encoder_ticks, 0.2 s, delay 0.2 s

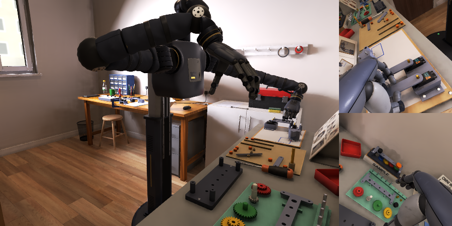R joints 106 89 -86 124 -100 77 -144, 448 -376 314, 0 0 -100, 100 0 0, 96, tips 15 -12 123, 21 106 124, 4 106 125, -13 107 122, -28 104 102. L joints 64 58 -75 52 118 -92 -97, 486 448 58, -20 2 -98, 0 100 2, 8, tips 18 -31 106, 18 -62 108, 6 -45 63, -10 -43 56, -22 -42 51. Torso joints 727. Base. Camera 646 -942 388, -57 79 -22, 81 59 0
3255,3058,1074,3460,914,2921,415,96,15,-12,123,21,106,124,4,106,125,-13,107,122,-28,104,102,2773,2706,1195,2643,3388,1007,946,8,18,-31,106,18,-62,108,6,-45,63,-10,-43,56,-22,-42,51,727,0,0,2048

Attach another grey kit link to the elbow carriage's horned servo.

3255,3058,1074,3460,913,2921,415,96,15,-12,123,21,106,124,4,106,125,-13,107,122,-28,104,102,2773,2706,1195,2642,3388,1007,947,15,17,-26,108,17,-68,108,6,-44,69,-10,-41,62,-22,-40,56,727,0,0,2048
